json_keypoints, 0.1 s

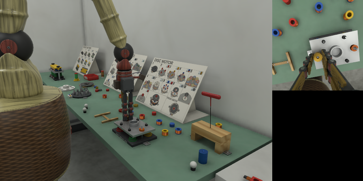R 438 -91 74, 1 0 -100, -3 -100 0, 27. Base. Camera 98 -934 449, 40 87 -28, 91 -42 -1
{"arm": {"points": [436.2, -90.9, 194.2, 438.3, -67.8, 74.2, 436.8, -114.3, 74.3]}, "base": [0.0, 0.0, 0.000]}

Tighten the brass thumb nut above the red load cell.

{"arm": {"points": [435.7, -90.8, 195.8, 437.2, -62.1, 75.9, 435.4, -118.8, 75.7]}}
